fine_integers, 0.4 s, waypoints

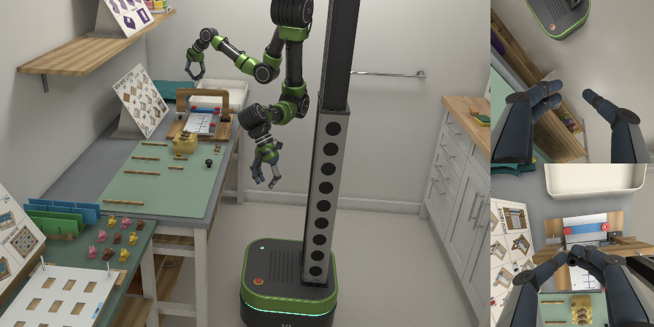R 553 -406 247, 2 -14 -99, -100 -4 -2, 8, tips 0 -15 145, 12 7 145, -12 13 146. L 131 485 161, 0 -7 -100, -79 61 -4, 30, tips 0 24 145, 12 -23 147, -12 -23 147. Base. Camera 82 1879 949, 8 -89 -46, -99 -10 3
55277,-40609,24750,21968,-21241,1723,762,0,-1487,14540,1151,698,14476,-1152,1271,14619,13142,48508,16145,13679,-27897,915,3003,0,2414,14533,1151,-2278,14667,-1152,-2319,14670,0,0,0

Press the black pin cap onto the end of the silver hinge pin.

48349,-30741,30735,24066,-15154,5282,0,0,-965,14325,1152,579,14452,-1151,586,14397,13194,48485,16147,13679,-27899,933,3007,0,2509,14527,1152,-2286,14662,-1152,-2394,14672,-2,-80,-2
